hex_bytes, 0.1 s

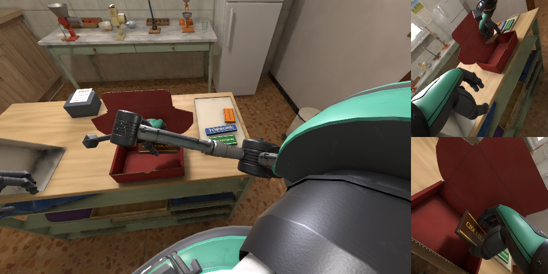R -164 442 333, 17 98 4, -21 0 98, 51, tips 14 11 124, 21 79 125, 4 76 125, -13 72 122, -28 74 109. L -437 394 128, 6 99 12, -45 13 -88, 36, tips 15 -22 124, 24 -72 126, 6 -72 125, -10 -40 66, -21 -39 60. Base. Head -35 48. Camera 1391, 2 77 64, 100 -2 0

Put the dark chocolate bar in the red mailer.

89E81D89D80C8088409E18008008008008008008008008008008008008008008008008008008008008009EF800800800800800800800800800800800800800800800800800800800800
